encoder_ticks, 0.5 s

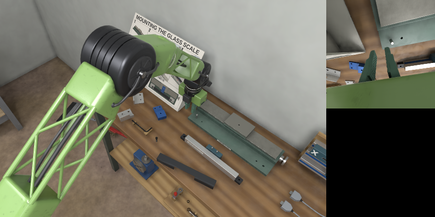R joints 18 58 78 0 45 5, 977 -300 932, 0 0 -100, -39 -92 0, 23. Torso joints 755. Base. Camera 255 -418 1851, 59 20 -78, 32 -95 0
2254,2703,2930,2050,2558,2102,23,755,0,0,2048

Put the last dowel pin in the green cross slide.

2173,2678,2990,2048,2521,2102,23,755,0,0,2048
